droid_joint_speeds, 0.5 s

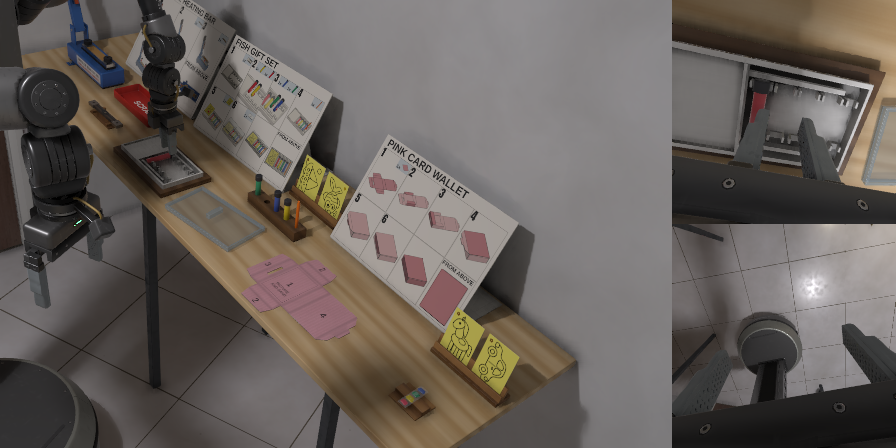R joints 116 27 -111 85 -84 24 145, 577 -258 432, 0 0 -100, 0 -100 0, 110. L joints 47 93 -109 108 -27 -18 -23, 192 604 74, 5 7 -100, 88 -48 1, 30. Torso joints 892. Base. Camera 1199 -946 1226, -25 76 -60, 91 39 11

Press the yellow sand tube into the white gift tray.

[0.00, 0.00, 0.00, 0.00, 0.00, 0.00, 0.00, 0.00, 0.03, -0.27, 0.14, 0.18, 0.05, -0.94, 0.06, 0.73, 0.000, 0.000, 0.000, 0.000]
